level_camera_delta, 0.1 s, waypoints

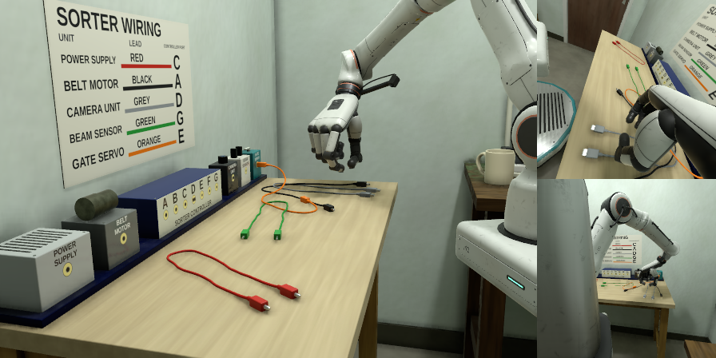R 185 244 1246, 10 99 -5, -66 3 -75, 13, tips 24 42 155, 24 91 157, 9 62 105, -14 57 93, -30 56 84. Base. Camera 303, -1 20 98, 100 3 0

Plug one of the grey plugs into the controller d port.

R512513490499480497501t500499500i500500500m500500500r500501500l500500500 B501500500
